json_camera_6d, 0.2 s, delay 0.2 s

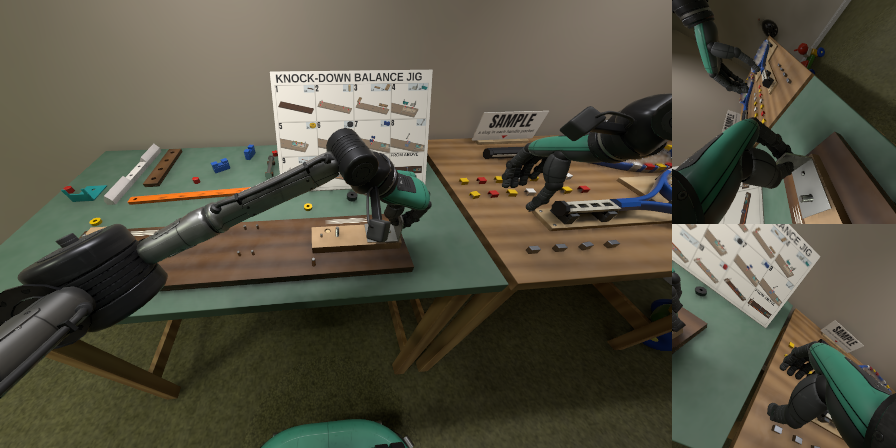R 349 -59 453, -1 69 72, -8 -72 69, 52, tips 15 13 124, 21 80 125, 4 80 125, -12 81 122, -28 83 110. L 132 -6 495, 3 43 90, -99 14 -3, 0, tips 15 -40 124, 23 -51 125, 7 -53 125, -10 -43 56, -22 -42 51. Base. Head -5 38. Camera 434, 1 -70 -72
{"right": {"position": [0.349, -0.059, 0.453], "rotation": [-0.997, 0.045, -0.064, -0.077, -0.719, 0.691], "gripper": 0.052, "thumb": [0.015, 0.013, 0.124], "index": [0.021, 0.080, 0.125], "middle": [0.004, 0.080, 0.125], "ring": [-0.012, 0.081, 0.122], "little": [-0.028, 0.083, 0.110]}, "left": {"position": [0.132, -0.006, 0.495], "rotation": [0.136, 0.891, -0.433, -0.990, 0.135, -0.034], "gripper": 0.000, "thumb": [0.015, -0.040, 0.124], "index": [0.023, -0.051, 0.125], "middle": [0.007, -0.053, 0.125], "ring": [-0.010, -0.043, 0.056], "little": [-0.022, -0.042, 0.051]}, "base": [0.000, 0.000, 0.000], "head": [-0.088, 0.662]}

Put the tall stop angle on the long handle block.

{"right": {"position": [0.349, -0.059, 0.453], "rotation": [-0.997, 0.045, -0.064, -0.077, -0.719, 0.691], "gripper": 0.052, "thumb": [0.015, 0.013, 0.124], "index": [0.021, 0.080, 0.125], "middle": [0.004, 0.080, 0.125], "ring": [-0.012, 0.081, 0.122], "little": [-0.028, 0.083, 0.110]}, "left": {"position": [0.131, -0.003, 0.498], "rotation": [0.137, 0.891, -0.434, -0.990, 0.135, -0.034], "gripper": 0.001, "thumb": [0.018, -0.060, 0.116], "index": [0.020, -0.040, 0.120], "middle": [0.006, -0.045, 0.120], "ring": [-0.011, -0.042, 0.056], "little": [-0.021, -0.041, 0.051]}, "base": [0.000, 0.000, 0.000], "head": [-0.088, 0.662]}
